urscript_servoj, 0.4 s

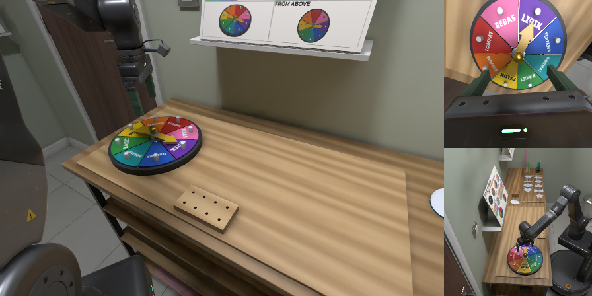R joints -73 37 76 0 66 100, 274 493 164, 0 0 -100, -45 -89 0, 110. Torso joints 405. Base. Camera 241 -153 444, 30 73 -61, 91 -41 -5
servoj([-1.2818, 0.6511, 1.3285, -0.0002, 1.1582, 1.7462])
rq_move(0)
set_torso([0.405])
set_base([0.000, 0.000, 0.0000])

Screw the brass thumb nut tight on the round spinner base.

halt
